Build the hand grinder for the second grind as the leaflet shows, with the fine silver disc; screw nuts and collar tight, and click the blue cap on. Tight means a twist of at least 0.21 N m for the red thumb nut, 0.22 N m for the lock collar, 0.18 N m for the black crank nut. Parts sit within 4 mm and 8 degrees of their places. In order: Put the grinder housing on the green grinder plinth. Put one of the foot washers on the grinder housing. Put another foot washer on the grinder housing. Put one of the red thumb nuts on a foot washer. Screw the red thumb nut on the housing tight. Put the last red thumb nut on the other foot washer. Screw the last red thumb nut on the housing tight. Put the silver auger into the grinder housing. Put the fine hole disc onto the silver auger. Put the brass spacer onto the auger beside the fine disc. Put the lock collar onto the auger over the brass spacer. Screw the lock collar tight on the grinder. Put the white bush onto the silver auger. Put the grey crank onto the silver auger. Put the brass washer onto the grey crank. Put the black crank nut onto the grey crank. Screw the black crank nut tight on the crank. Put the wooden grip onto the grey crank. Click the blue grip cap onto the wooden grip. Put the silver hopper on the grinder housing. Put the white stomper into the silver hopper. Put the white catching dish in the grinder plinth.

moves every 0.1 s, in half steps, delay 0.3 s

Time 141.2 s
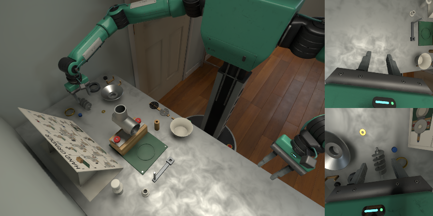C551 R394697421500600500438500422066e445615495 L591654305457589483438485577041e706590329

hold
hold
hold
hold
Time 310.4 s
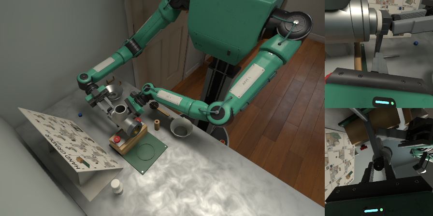C551 R442678385569523431572472563027e460662498 L448697387426547452445500584000e565651363

R502496500569526428500
R502498500554520445500
R502496500527510474500
hold
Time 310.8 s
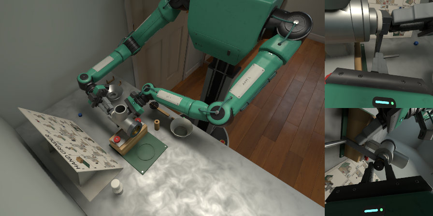C551 R442678385568522430543411514027e457658501 L448697387426547452445500584000e565651363

hold
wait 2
R504496500
hold
hold
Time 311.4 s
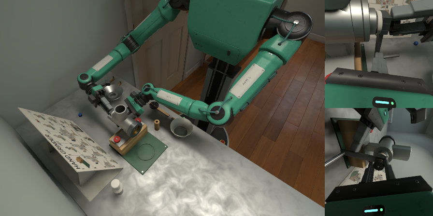C551 R442678384568522430533406501027e456658501 L448697387426547452445500584000e565651363

R504496500500500500517
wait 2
R504498500
R504498500484496517500
R502498500457486544500
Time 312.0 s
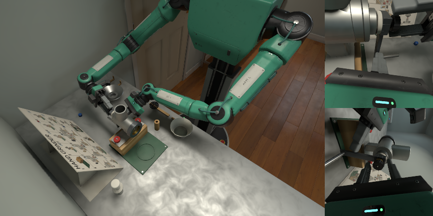C551 R442678384568522430533405501044e456658501 L448697387426547452445500584000e565651363

R504498500439480564500
R504498500433478572500
R504498500430476574500
R502498500430476574500
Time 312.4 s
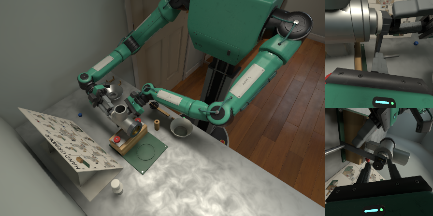C551 R442677384567522430556422529044e458660500 L448697387426547452445500584000e565651363

R504498500430478574500e509510487
R504498500433478572500
R502496500433476572500
R502498500430476574500
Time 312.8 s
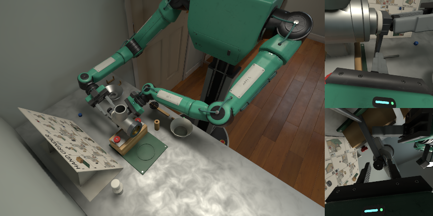C551 R442678384567522430574485566044e461663498 L448697387426547452445500584000e565651363

R504498500430476574500
R504496500430478574500
R504496500431478572500
R504498500433476572500
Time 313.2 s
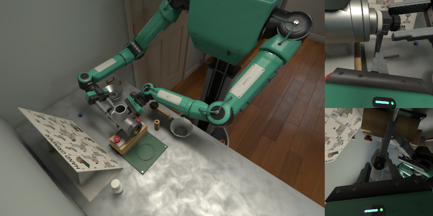C551 R442678385568523430550556566044e464665496 L448697387426547452445500584000e565651363

R504498500432476574500
R504498500430478574500
R504498500430478574500
R504498500432476574500
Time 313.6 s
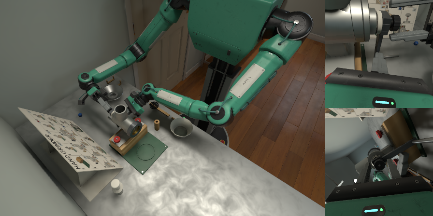C551 R442677385568523430498596529044e467667493 L448697387426547452445500584000e565651363

R502496500433476572500
R502498498433476572500
R504498498430478574500
R504498500430478574500
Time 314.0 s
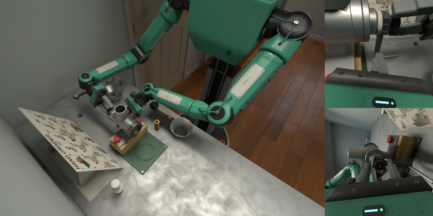C551 R442677385567523430448582476044e469669491 L448697387426547452445500584000e565651363

R504498502433476572500
R504498500433476572500
R504498500431478572500
R504498500430478574500
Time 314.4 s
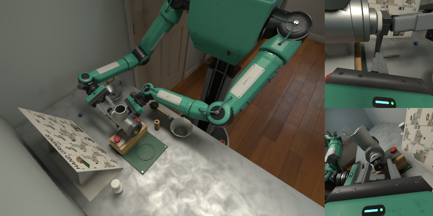C551 R442678385568523430426522436044e471671489 L448697387426547452445500584000e565651363

R502496500448482557500
R502496500475492528500
R502498500493498507500
R504498500
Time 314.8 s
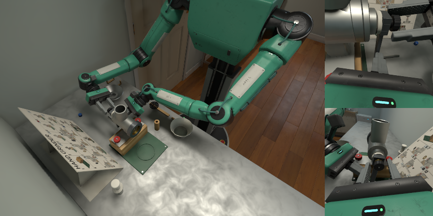C551 R442678384568523430443456431044e472671488 L448697387426547452445500584000e565651363

R504496500500500500460
R504498500500500500460
R502498500500500500466
hold
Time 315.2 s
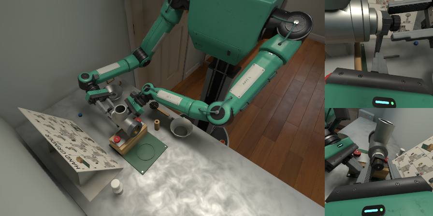C551 R442678384567523430445452432034e473672488 L448697387426547452445500584000e565651363

R502498500516506483500e492496503
R502498500543516454500
R502496500563522434500
R500496498569526428500
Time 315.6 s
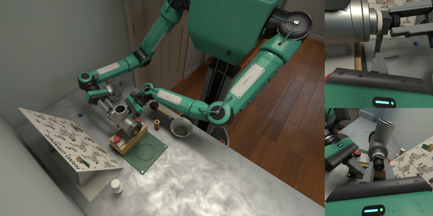C551 R442678385568522430442457431026e472671488 L448697387426547452445500584000e565651363

R502496498569528428500
R502498498569528428500
R502498500569526428500
R502498500570526426500
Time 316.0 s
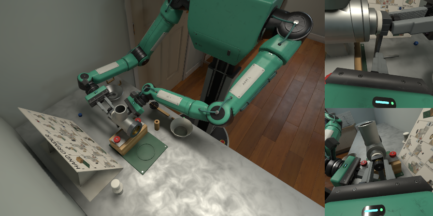C551 R442678385568523431427526437027e470670489 L448697387426547452445500584000e565651363

R504498500570526426500
R504496502572524427500
R504496502572522427500
R506496503570524426500
